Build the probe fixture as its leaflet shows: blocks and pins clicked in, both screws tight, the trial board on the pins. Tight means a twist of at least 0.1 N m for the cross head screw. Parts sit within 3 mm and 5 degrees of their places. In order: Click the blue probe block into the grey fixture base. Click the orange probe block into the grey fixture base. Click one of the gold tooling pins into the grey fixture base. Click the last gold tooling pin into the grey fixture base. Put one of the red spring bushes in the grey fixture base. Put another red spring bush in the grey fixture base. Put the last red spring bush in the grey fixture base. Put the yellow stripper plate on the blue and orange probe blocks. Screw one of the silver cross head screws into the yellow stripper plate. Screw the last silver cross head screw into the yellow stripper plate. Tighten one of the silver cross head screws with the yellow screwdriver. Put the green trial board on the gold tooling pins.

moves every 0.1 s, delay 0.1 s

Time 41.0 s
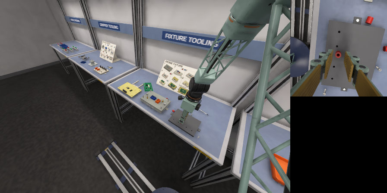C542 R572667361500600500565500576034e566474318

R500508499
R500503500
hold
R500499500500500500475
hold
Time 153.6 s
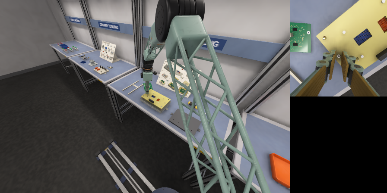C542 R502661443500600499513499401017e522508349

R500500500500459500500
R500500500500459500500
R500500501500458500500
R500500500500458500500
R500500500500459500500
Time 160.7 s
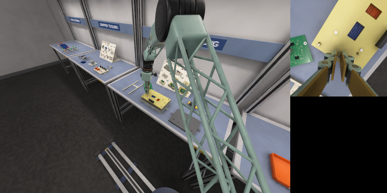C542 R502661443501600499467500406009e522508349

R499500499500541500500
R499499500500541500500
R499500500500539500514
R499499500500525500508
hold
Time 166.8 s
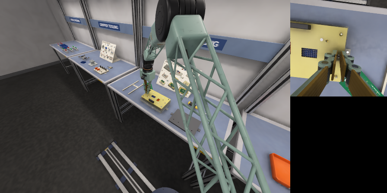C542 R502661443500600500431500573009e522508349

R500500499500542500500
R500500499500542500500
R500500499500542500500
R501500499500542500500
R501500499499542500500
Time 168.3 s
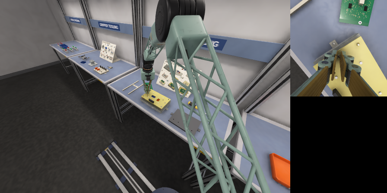C542 R502661443501600500600499506009e522508349

R500500498499542500500
R500500498499542500500
R500500498499542500500
R500500498499541500500
R500500498499541500500
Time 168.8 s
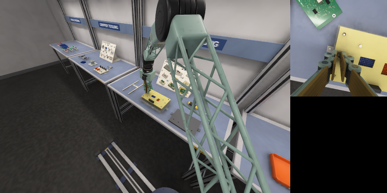C542 R502661443501600500577499436009e522508348

R500500498500542500500
R499500499500543500500
R499500499500542500500
R499500499499542500500
R499500499500542500500
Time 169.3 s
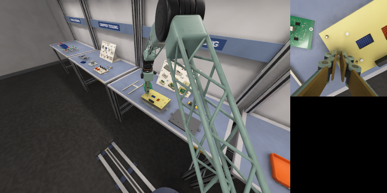C542 R502661443501600500512499401009e522508348

R499500499500542500500
R499500499500542500500
R499500499500542500500
R499500499500542500500
R499500499500542500500
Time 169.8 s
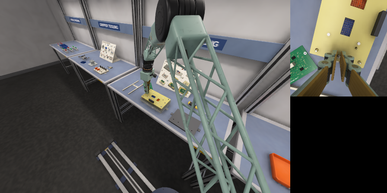C542 R502661443501600499440500420009e522508349

R500500499500539501514
R500499499500525500508
hold
R499500501500501500500
R500501501500497500500
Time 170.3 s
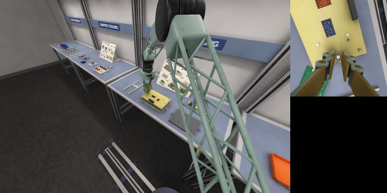C542 R502661443500600499408500461017e522508349

R500501500500483500500
R500501500500467500500
R500501499500458500500
R500501500500456500500
R500501500500457500500
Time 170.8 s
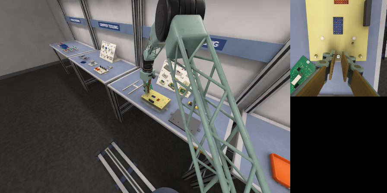C542 R502661443500600499430500429017e522508349

R500501500499457500500
R500501500499457500500
R500501500500457500500
R500501499500458500500
R500501499500458500500
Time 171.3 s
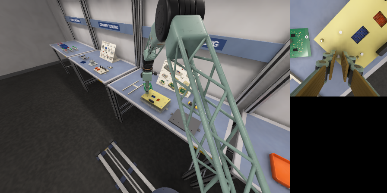C542 R502661443501600499501499400017e522508349

R500501500500457500500
R500501500499457500500
R500501500499457500500
R500501501500457500500
R500501499500457500500
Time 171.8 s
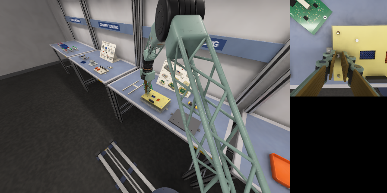C542 R502661443501600499570499429017e522508348

R500501500500458500500
R500501500500458500500
R500501500500466500483
R500501500500483500500
hold
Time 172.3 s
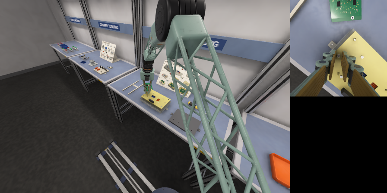C542 R502661443501600500600499494017e522508349

hold
R500500500
hold
hold
hold
R500500500500517500500
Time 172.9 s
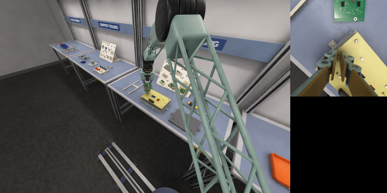C542 R502661442501600500600499498009e522508348

R500500500500534500500
R500500500500542500500
R500500501500542500500
R500500501500543500500
R501500501500543500500
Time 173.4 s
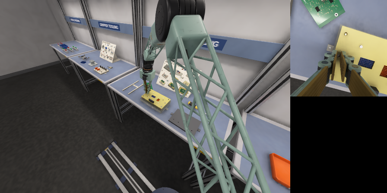C542 R502661443501600500580499440009e522508349

R501500501500543500500
R501500501500543500500
R501500501500543500500
R502500501500543500500
R502500500500543500500
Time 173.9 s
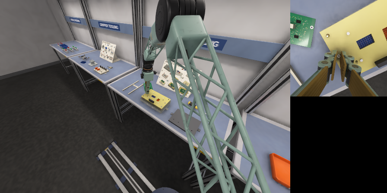C542 R502661443500600499515499401009e522509349

R502500500500542499500
R502500500500542499500
R502500500500543499500
R502500500500543500500
R502500500500543500500
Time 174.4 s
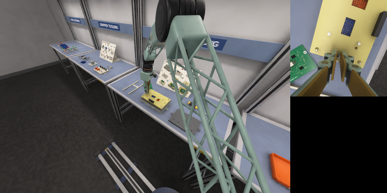C542 R502661443500600499442499419009e522509349

R502500500500543499500
R501500500500534499500
R501500501500517499500
R501500501500505500500
hold
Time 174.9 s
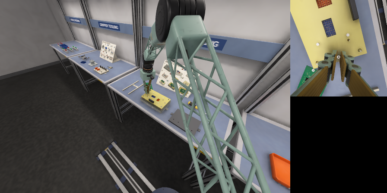C542 R502661443500600499408499460009e522509349

hold
R501500501501500500514
R501500501501500500509
hold
hold
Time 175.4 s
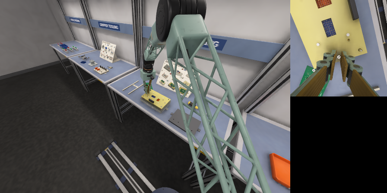C542 R503661443499600500408499461018e522508349

R501495500
R503484499
R508477498499495499500
R514480496496487499500
R521491494493478498500
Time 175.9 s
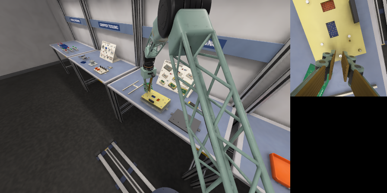C542 R505654443500600499410500456018e524505347

R529498492491471497500
R534501491491466496528
R537503491490464496500
R538503490489464496500
R539502490488465497500
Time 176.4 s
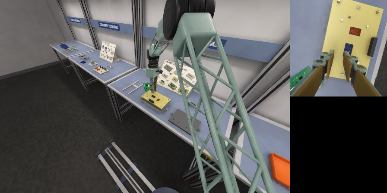C542 R520653438509599487446494416034e528507349

R540502490488465498500
R539503490487465499500
R539503490486465500500
R539503490485466500500
R540503490485466500500
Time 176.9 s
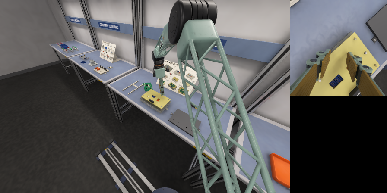C542 R540654433520595476506474404046e534511353

R539503490483467502500
R540503490482468503500
R541504490481468503500
R540502489481468504500
R539502489480468505500
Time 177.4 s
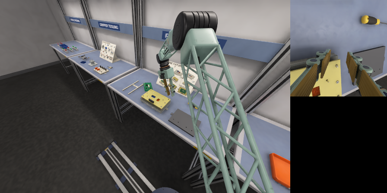C542 R560655428532588464558452434046e540518358

R541502490479469506500
R540502490479471506500
R540503490478472507500
R540504490477472508500
R540503490476472508500
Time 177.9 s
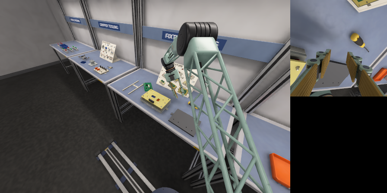C542 R581656423541578453586450492046e547526362

R541503490475474509500
R541503489475475510500
R541503489474476512500
R538502489474477512500
R535503492476479511500
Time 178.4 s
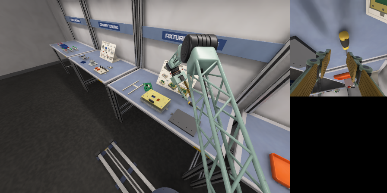C542 R602657418549566443585478548046e555536367

R526506494481483508500
R517512495489490503500
R510514497495495500500
R504508499
hold
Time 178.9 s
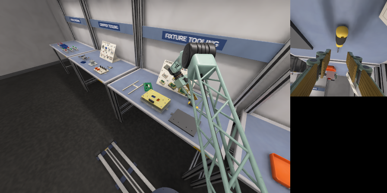C542 R612662415555557439574500567046e560545370

hold
hold
R500511499
R500521499
R501528500
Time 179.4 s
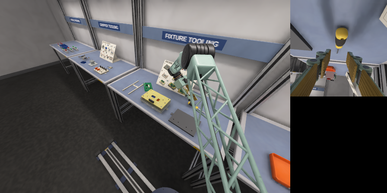C542 R612664415555557439574500567046e560546371

R500525500
R500521500
R500516500
R500509501
hold
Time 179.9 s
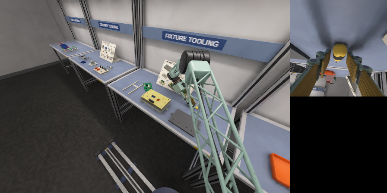C542 R612675415555557439574500567046e560555374

hold
R500499500500500500477
hold
hold
hold
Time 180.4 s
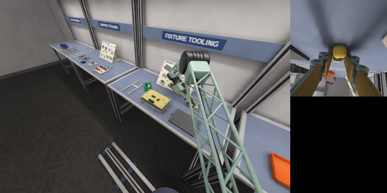C542 R612675415555557439574500567033e560555374

hold
hold
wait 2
R500489500
R500475500
R499459500
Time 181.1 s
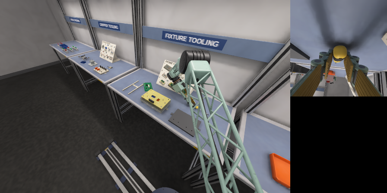C542 R612673415555557439574500567032e560554374

R497451501500500501500
R488451503498499505500
R478456507496497510500
R466467511493494516500
R457476513491491521500
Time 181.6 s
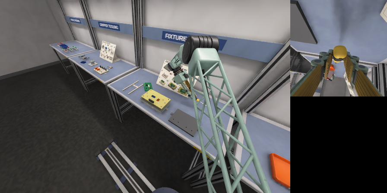C542 R606650417552562441571508570032e558537368

R451482514490489524500
R449484514491489525500
R449485514493488526500
R449484514494487526500
R450484514495487526500
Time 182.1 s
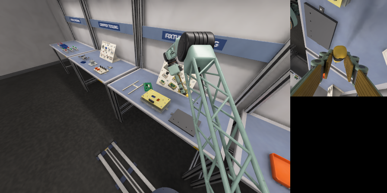C542 R580640424536572441542544579032e551534366

R451485514495486526500
R452486514496485526500
R452487513497485525500
R453487513498484525500
R454487513498484525500
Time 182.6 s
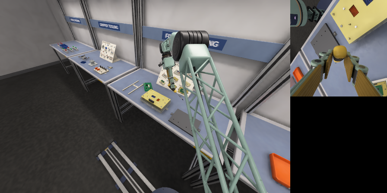C542 R556632431519580444496558581032e544533366

R455487513499483525500
R455487513501483525500
R456487512502483524500
R457487513502482524500
R458488513502481524500
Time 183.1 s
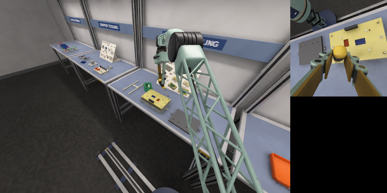C542 R533625438502585448448546572032e539534366

R458488512503481523500
R458488512504482523500
R459489512504482522500
R464491511504482521500
R470493508503485519500
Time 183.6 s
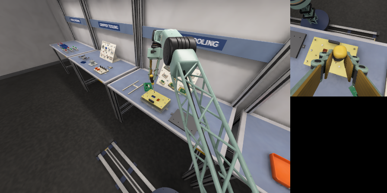C542 R512618444487586451414515549032e535539368

R479501506502490513500
R486510504501496507500
R493510501500499503500
hold
hold
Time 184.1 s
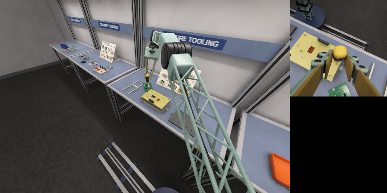C542 R504620446480585451407500538032e533544370

hold
R499505500501500501500
R499510499
R499511499501500501500
R500509500501501500500
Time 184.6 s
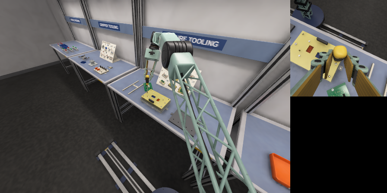C542 R503622446479585452407499538032e533543369

R501508500501508500500
R501508500501515500500
R502508500501519500500
R502508500501520500500
R502505498500520499500
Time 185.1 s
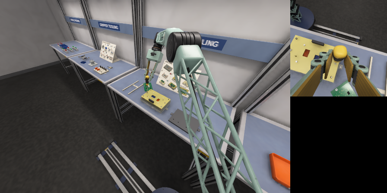C542 R504623446469585458417498556032e537534366

R501505498500520499500
R501505499500519499500
R501505499499520499500
R501505499499520499500
R500505499499519498500
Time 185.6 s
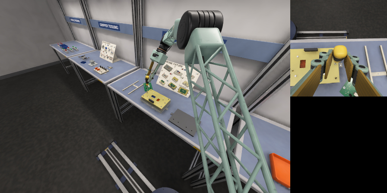C542 R504623445456585471441497581032e544517358

R500505499499513498500
R500504500
R500500501
R500495501
R500490500
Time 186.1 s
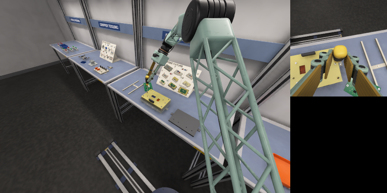C542 R505623444453585477452498588032e547510353

R501485499
R501484499
hold
hold
R501504501
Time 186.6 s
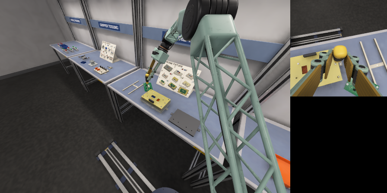C542 R505618444454586478453498588032e546508352

R501501500
R502490499
R505481496
R516480486500502500500
R527486475500504500500
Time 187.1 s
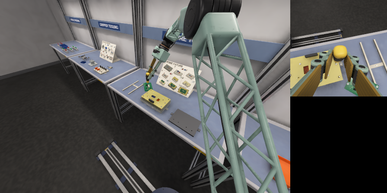C542 R506614443454586478454498589032e547507351

R536495468500506501500
R540500466499506500500
R540504466499505499500
R539505466499505498500
R539505466498505498500
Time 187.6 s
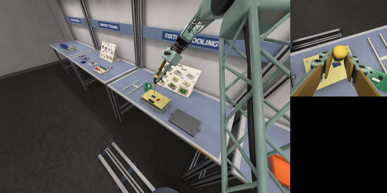C542 R525613427450585484464496593032e558490336

R539505466498504499500
R538505466498504499500
R536506468499504499500
R527511476499503498500
R516515486
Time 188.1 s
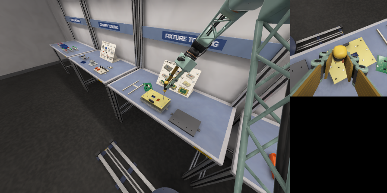C542 R544616410448585489473496596032e568480324

R506512495498500498500
hold
R500500500
hold
R500501501
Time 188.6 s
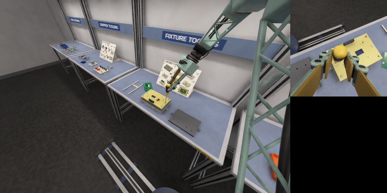C542 R547620407450586488474498596032e570479323

R501504501500501501500
R501508500500503501500
R501510500
R501509499500502500500
R501506499500508500500
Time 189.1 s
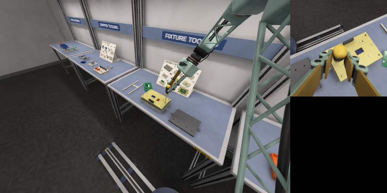C542 R547623408448585489476498597032e571480324

R500505499500515499500
R500505498500519498500
R500504499499519498500
R500504499499519499500
R500504499499519499500
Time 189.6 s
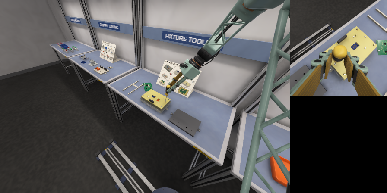C542 R547623407447585505505497600032e572475318

R499504498499519498500
R499504499499519498500
R499504499498520499500
R500504500498519499500
R500504500498512499500
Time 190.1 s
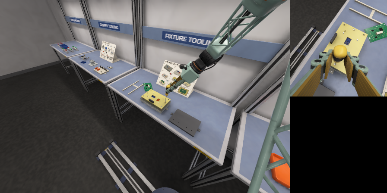C542 R546623406451584522537497593032e570468308

R500503500
R500499501498502499500
R500494500
R500489499
R501485500
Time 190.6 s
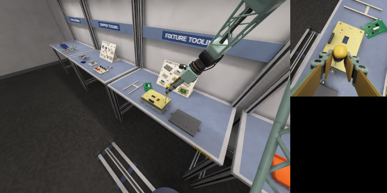C542 R546623405454585524543498590032e569466305

R501484499
hold
hold
hold
hold
